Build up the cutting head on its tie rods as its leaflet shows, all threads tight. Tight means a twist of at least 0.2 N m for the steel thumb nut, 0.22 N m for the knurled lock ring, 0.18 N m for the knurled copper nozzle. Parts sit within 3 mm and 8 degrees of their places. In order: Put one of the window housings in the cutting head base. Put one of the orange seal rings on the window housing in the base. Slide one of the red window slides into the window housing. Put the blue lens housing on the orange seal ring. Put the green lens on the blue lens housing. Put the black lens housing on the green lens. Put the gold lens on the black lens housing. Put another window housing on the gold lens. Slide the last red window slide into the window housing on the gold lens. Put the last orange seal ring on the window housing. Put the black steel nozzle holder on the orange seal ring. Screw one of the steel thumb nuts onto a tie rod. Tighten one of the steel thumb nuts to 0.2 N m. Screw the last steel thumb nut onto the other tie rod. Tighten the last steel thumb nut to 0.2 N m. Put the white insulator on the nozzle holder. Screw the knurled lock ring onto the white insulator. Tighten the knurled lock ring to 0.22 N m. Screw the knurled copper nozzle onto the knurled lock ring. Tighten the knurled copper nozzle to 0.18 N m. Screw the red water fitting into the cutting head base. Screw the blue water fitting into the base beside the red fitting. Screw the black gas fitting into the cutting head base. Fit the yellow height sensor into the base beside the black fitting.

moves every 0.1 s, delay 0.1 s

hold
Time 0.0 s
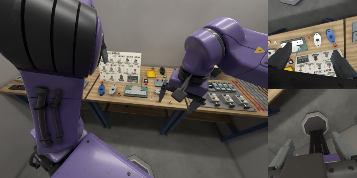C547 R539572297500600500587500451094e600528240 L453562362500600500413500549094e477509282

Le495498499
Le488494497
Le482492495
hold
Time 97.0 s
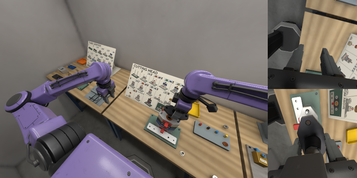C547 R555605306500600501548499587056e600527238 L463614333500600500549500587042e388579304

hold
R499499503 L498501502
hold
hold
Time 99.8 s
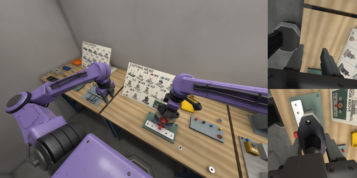C547 R549614312500600500548500588056e595530248 L462614333500600500549500587042e387580302

R499515500
R500511500
R500506500
hold
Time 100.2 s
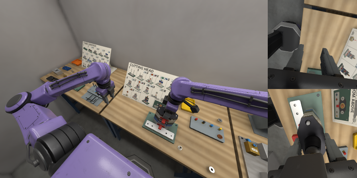C547 R548619312500600500548500588056e596533249 L462614333500600500549500587042e387580302

hold
hold
R500501500499500499510
hold
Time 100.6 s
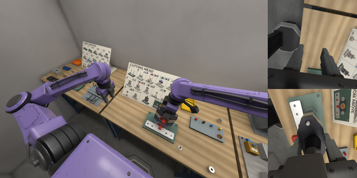C547 R548619312499600501548500588059e596533249 L462614333500600500549500587042e387580302

hold
R500500499500500500500
hold
hold
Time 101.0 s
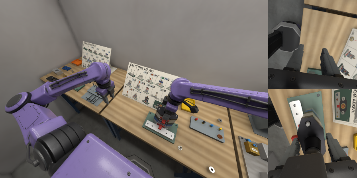C547 R549620312500600500548500588066e596533250 L462614333500600500549500587042e387580302

hold
R500500500
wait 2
R500494500
R501486500500498500500
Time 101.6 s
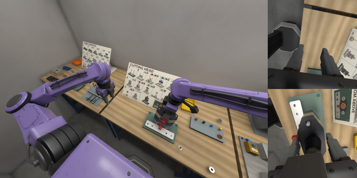C547 R549619312500600500548500588066e596533250 L462614333500600500549500587042e387580302

R506471501500490500500
R515461501500481500500
R535464502500471500500
R555478502500466500500e535517478
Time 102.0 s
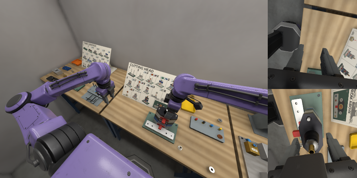C547 R551610312500600500536500593066e599531245 L463614333500600500549500587042e388580302

R570499503500467500500e540528479
R575515504500472500480e539534481
R574527504500476500500
R572532504500477499500
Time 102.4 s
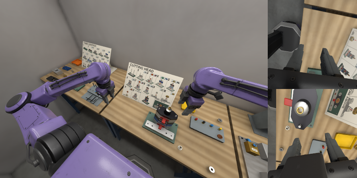C547 R573609313499600500500500600046e612541238 L462614333500600500549500587042e387580302

R571534503500477499500
R571535503500477499500
R571535503500477499500e518535490
R571536504500476499500
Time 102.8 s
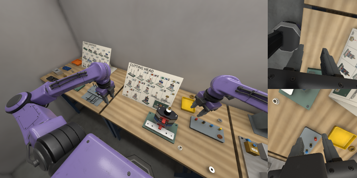C547 R597620314499600500473500596046e619552234 L462614333500600500549500587042e387580302

R571535504500476499500
R571535504501476499500
R571535504501477499500
R570535504501477499500
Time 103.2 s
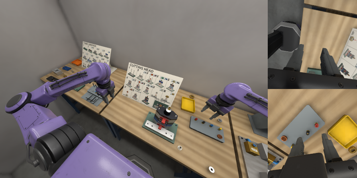C547 R621632315499600499447500585046e622563233 L462615333500600500549500587042e387580302

R570535504501478499500e498533514
R569535504501480499500
R564534504501481499500
R555532504501483499500
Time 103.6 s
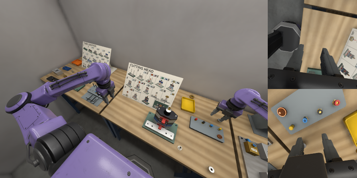C547 R645644316499600500428500569046e620574239 L462615333500600500549500587042e387581302

R537526504501486499500
R520520503501490499500
R507512502
hold
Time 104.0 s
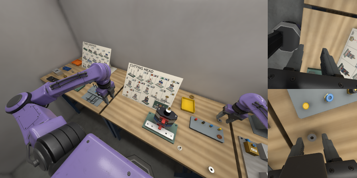C547 R657653317499600500418500557046e615581247 L462615333500600500549500587042e387581302

hold
hold
hold
R500500501
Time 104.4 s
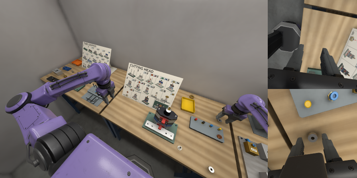C547 R657654317500600500417500556046e615581247 L462615333500600500549500587042e387581302

hold
R501503501
R501506502
R501510502
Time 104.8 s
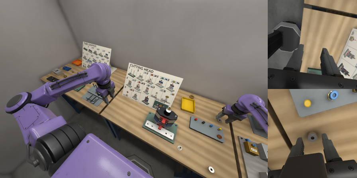C547 R658655318500600500417500556046e614582248 L462615333500600500549500587042e387581302

R500513502
R501514501
R500514500
hold
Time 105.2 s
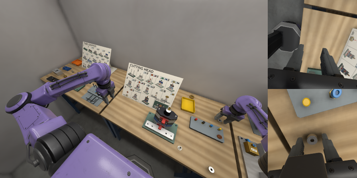C547 R658659318500600500417500556046e611585251 L462615333500600500549500587042e387581302

R500504500
hold
R500500500499500500467
hold
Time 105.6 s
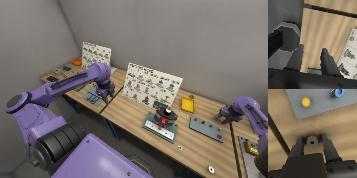C547 R658660318500600500417500556028e610586251 L462615333500600500549500587042e387581302

hold
hold
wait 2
R500494500
R500485500
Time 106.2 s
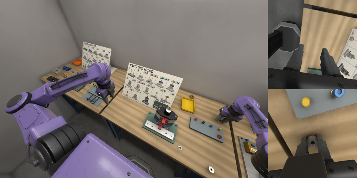C547 R658660318500600500417500556025e609586252 L462615333500600500549500587042e387581302

R500467500
R500451500
R500435500
R500426499e510467486
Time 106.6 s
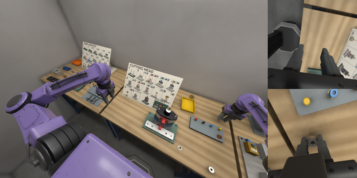C547 R658649318500600500417500556025e614578247 L462615333500600500549500587042e387581302

R499420499
R499418499
R498417500
R495418500500499500500
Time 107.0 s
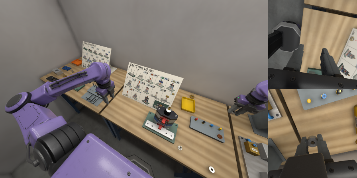C547 R658622318500600500417500556025e615565245 L462614333500600500549500587042e387580302

R487420499500494500500
R477423499500487500500
R465428498500474501500e497471492
R455433497499463501500e498475488
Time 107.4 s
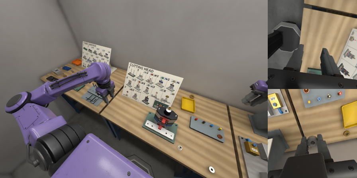C547 R653596318501600500413500549025e613554244 L462614333500600500549500587042e387580302

R447440496499455501500
R441445495499452500500
R435452494499451500500
R430459493500450501500
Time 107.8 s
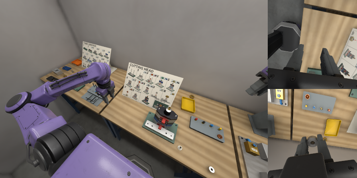C547 R636576317501600500400501501025e614546239 L462614333500600500549500587042e387580302

R425468492499450501500
R422477490499450501500
R420487489499450501500e499495497
R419495488499451501500e500502501
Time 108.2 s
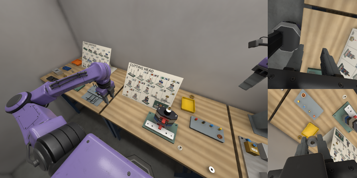C547 R611565314501600500416501446025e613542236 L462614333500600500549500587042e387580302

R419500487499451501500
R420504487499451501500
R422512487499448501500
R424523487499447501500
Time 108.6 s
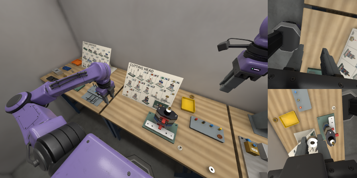C547 R584565310501600500458501409025e612543239 L462614333500600500549500587042e387580302

R434539489499457501500
R446554491499470501500e501545524
R464567494
R478574496500493501500
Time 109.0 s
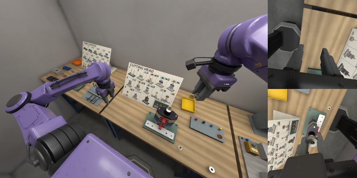C547 R563578307501600500504500400025e613556247 L463614333500600500549500587042e388580302

R490573498
R496566499e505556501 Le500501500
R499549499e502545500
R499533499e500534500
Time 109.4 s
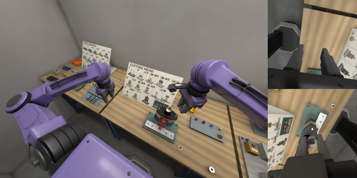C547 R559602306500600500507500400025e614574248 L462614333500600500549500587042e387580302

R500517500e500517499
hold
hold
R500500499
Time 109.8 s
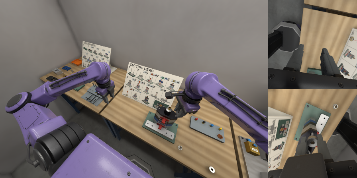C547 R559608306500600500507500400025e614579248 L462614333500600500549500587042e387580302

hold
hold
R500504500
R499508500
R499511500
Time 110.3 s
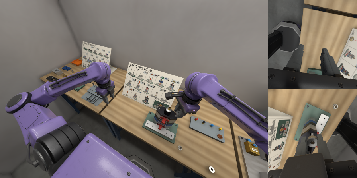C547 R559609306500600500507500400025e614579248 L462614333500600500549500587042e387580302

R499511500e499514499
R500510500
R500508500
hold
